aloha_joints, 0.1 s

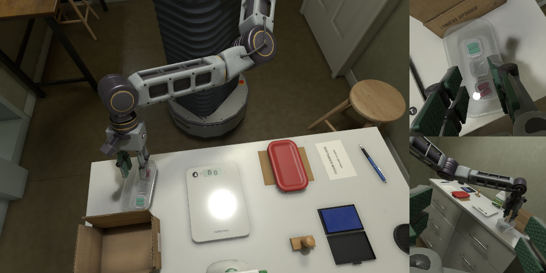R joints 2 30 9 135 -72 73 -48, 413 -122 318, 14 99 -9, 99 -13 9, 112. L joints 58 33 -44 71 -145 89 54, 771 349 111, 35 23 -91, 54 -84 0, 38. Torso joints 333. Camera 821 656 735, -35 -30 -89, -61 79 -3
[1.017, 0.569, -0.775, 1.238, -2.533, 1.559, 0.939, 0.34, 0.026, 0.523, 0.156, 2.351, -1.255, 1.280, -0.831, 1.00, 0.333]

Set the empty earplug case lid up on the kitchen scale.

[1.021, 0.555, -0.783, 1.171, -2.534, 1.507, 0.905, 0.34, 0.026, 0.524, 0.156, 2.350, -1.254, 1.280, -0.832, 1.00, 0.333]
